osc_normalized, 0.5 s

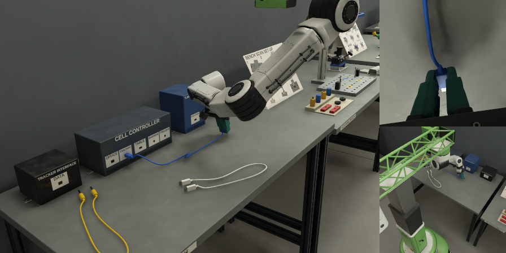R 732 0 35, 3 -34 -94, 100 8 0, 15. Base. Camera -104 1139 629, 62 -69 -38, -75 -65 -5

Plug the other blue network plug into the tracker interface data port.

[-0.001, 0.001, 0.299, 0.000, 0.000, 0.000, 0.84, 0.000, 0.000, 0.000]
